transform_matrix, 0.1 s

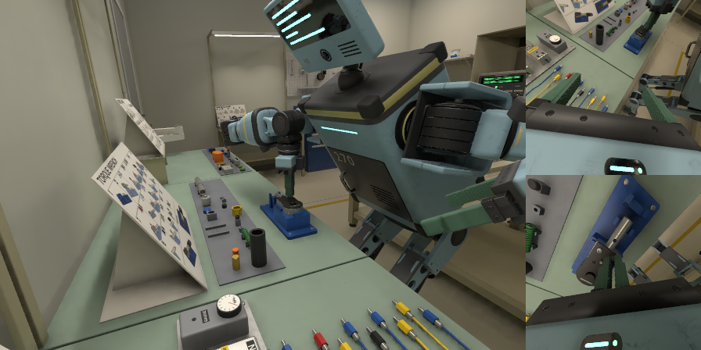R 314 -41 83, 0 -1 -100, -67 -74 1, 7. L 274 405 195, 34 -75 -58, -91 -41 0, 110. Base. Camera 631 651 368, -31 -91 -28, -94 34 -6
right matrix: 0.741 -0.671 0.002 0.314 -0.671 -0.741 -0.013 -0.041 0.011 0.008 -1.000 0.083; gripper: 0.007
left matrix: 0.231 -0.913 0.336 0.274 -0.527 -0.408 -0.745 0.405 0.818 -0.005 -0.575 0.195; gripper: 0.110
base: 0.000 0.000 0.000

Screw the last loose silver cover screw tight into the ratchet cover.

right matrix: 0.740 -0.672 0.002 0.313 -0.672 -0.740 -0.013 -0.041 0.010 0.008 -1.000 0.082; gripper: 0.000
left matrix: 0.232 -0.913 0.336 0.274 -0.527 -0.408 -0.746 0.406 0.818 -0.004 -0.575 0.195
